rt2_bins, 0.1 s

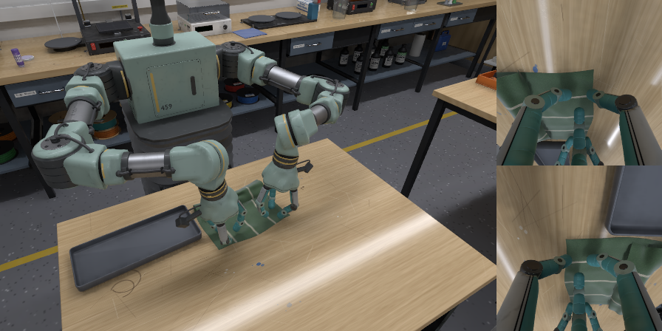R 533 -36 25, -1 18 -98, -91 42 9, 27, tips 0 -21 146, 19 11 146, -19 10 146. L 523 99 26, 1 -17 -99, 82 56 -8, 28, tips 0 22 147, 19 -11 147, -19 -11 146. Base. Camera 1013 -231 628, -70 37 -61, 47 88 0

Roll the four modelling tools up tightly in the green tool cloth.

0 127 128 126 128 128 128 206 128 128 128 128 128 128 128 128 128 127 128 126 128 128 128 205 128 128 128 128 128 128 128 128 128 128 128 128
